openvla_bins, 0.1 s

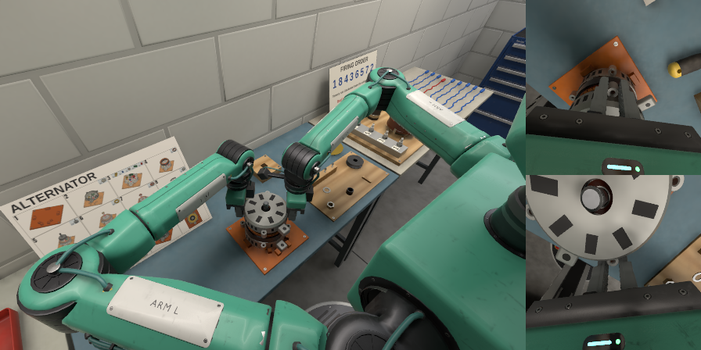R 87 114 724, -1 71 71, 8 -70 71, 16. L -69 105 733, -1 71 71, 8 -70 71, 16. Base. Camera 700, 1 -70 -71

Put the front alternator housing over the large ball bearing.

128 131 130 128 128 128 0 128 131 131 128 128 128 0 128 128 128
